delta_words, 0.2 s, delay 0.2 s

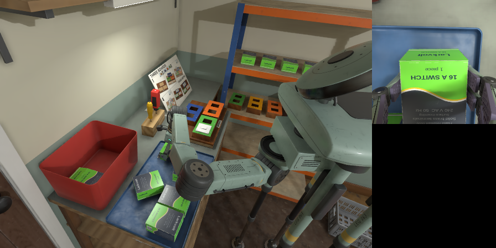R -43 754 762, -17 98 6, 32 0 95, 85. Base. Camera 788, 4 60 80, 100 -6 0

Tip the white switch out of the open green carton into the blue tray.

R right 5 up 5 near 1 tipnear 1 tipright 3 close 9 B500500500
